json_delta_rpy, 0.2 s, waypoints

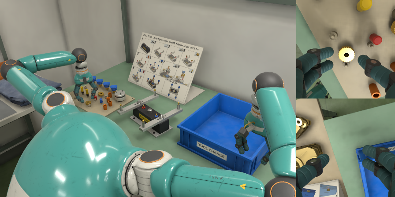R 368 -380 183, 0 0 -100, 15 99 0, 51, tips 0 -34 145, 12 34 147, -12 34 147. L 362 502 41, 0 0 -100, 93 -38 0, 37, tips 0 28 146, 12 -26 147, -12 -27 147. Camera -286 -602 774, 60 61 -52, 69 -72 -4

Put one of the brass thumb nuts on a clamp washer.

{"right": {"position": {"x": 0.0, "y": 0.7, "z": -0.3}, "grip": 0.41, "thumb": {"thumb_x": 0.0, "thumb_y": 0.0, "thumb_z": -0.2}, "index": {"index_x": 0.0, "index_y": 0.1, "index_z": 0.0}, "middle": {"middle_x": 0.0, "middle_y": 0.4, "middle_z": -0.1}}, "left": {"position": {"x": 0.9, "y": -1.5, "z": -5.9}, "rotation": {"roll": 0.3, "pitch": -0.1, "yaw": 0.0}, "thumb": {"thumb_x": 0.0, "thumb_y": 0.8, "thumb_z": -0.1}, "index": {"index_x": 0.0, "index_y": -0.7, "index_z": -0.1}, "middle": {"middle_x": 0.0, "middle_y": 0.1, "middle_z": 0.1}}}
